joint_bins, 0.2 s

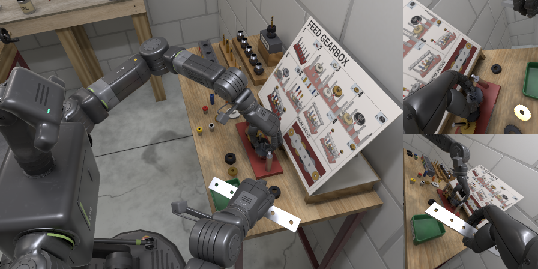R joints 106 59 -82 118 -96 44 -162, 507 -107 138, 25 28 -93, 62 69 37, 26, tips 15 25 124, 24 66 125, 6 66 125, -10 43 56, -22 42 51. L joints 110 37 -91 91 85 -60 23, 597 99 74, 0 0 -100, -82 57 0, 21, tips 15 -28 124, 23 -64 124, 6 -63 123, -9 -40 58, -21 -39 53. Torso joints 183. Base. Camera 404 -448 782, 2 67 -74, 98 -14 -10

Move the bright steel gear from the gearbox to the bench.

128 128 128 128 128 128 128 30 128 128 128 128 128 128 128 128 128 128 128 128 128 128 128 128 128 128 128 128 128 128 16 128 128 128 128 128 128 128 128 128 128 127 127 128 127 127 128 128 128 128
